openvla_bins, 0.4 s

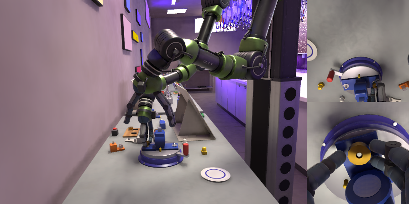R -31 168 973, 4 98 18, 23 -19 95, 30, tips 0 -24 145, 12 23 147, -12 23 147. L -13 57 705, 4 98 18, -96 -1 29, 126, tips 0 75 145, 12 -74 147, -12 -74 147. Base. Camera 415, -4 -98 -18

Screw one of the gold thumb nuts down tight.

128 129 129 126 72 118 61 128 128 128 128 128 128 128 128 127 128 128 128 128 128 128 255 128 128 128 128 128 128 128 128 128 128 128 128
